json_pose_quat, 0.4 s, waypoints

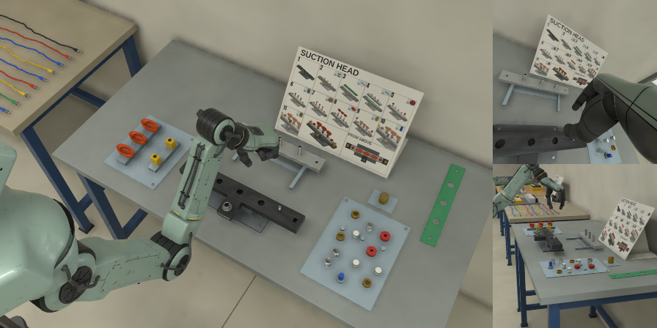R 627 203 244, 0 1 -100, 100 -4 0, 20, tips 19 28 149, 20 83 150, 8 52 89, -13 49 80. Base. Camera 187 -472 1326, 30 50 -81, 83 -55 -4
{"arm": {"position": [0.627, 0.203, 0.244], "rotation": [0.003, -0.720, -0.694, 0.000], "gripper": 0.020, "thumb": [0.019, 0.028, 0.149], "index": [0.020, 0.083, 0.150], "middle": [0.008, 0.052, 0.089], "ring": [-0.013, 0.049, 0.080]}, "base": [0.000, 0.000, 0.000]}

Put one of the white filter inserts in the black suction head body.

{"arm": {"position": [0.656, 0.107, 0.217], "rotation": [0.000, -0.707, -0.707, 0.000], "gripper": 0.014, "thumb": [0.020, 0.031, 0.148], "index": [0.020, 0.080, 0.150], "middle": [0.008, 0.052, 0.090]}}
